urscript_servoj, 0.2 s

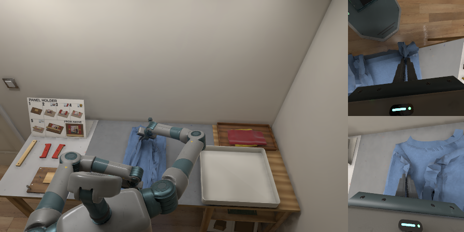R joints 69 50 -89 85 -110 42 -112, 755 -323 33, 48 24 -84, -34 -84 -43, 5. L joints 77 -12 -109 105 -105 98 -85, 370 -102 31, 16 31 -94, 42 84 34, 8. Torso joints 742. Base. Camera -331 -94 1349, 65 -30 -70, -40 -92 2
servoj([1.2122, 0.8806, -1.5556, 1.4912, -1.9270, 0.7370, -1.9586]) # right
rq_move(245) # right
servoj([1.3492, -0.2179, -1.9078, 1.8320, -1.8383, 1.7053, -1.4876]) # left
rq_move(240) # left
set_torso([0.742])
set_base([0.000, 0.000, 0.0000])

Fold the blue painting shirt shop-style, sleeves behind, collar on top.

servoj([1.2100, 0.8816, -1.5553, 1.5005, -1.9569, 0.7350, -1.9291]) # right
rq_move(203) # right
servoj([1.3494, -0.2173, -1.9080, 1.8341, -1.8369, 1.7058, -1.4864]) # left
rq_move(204) # left
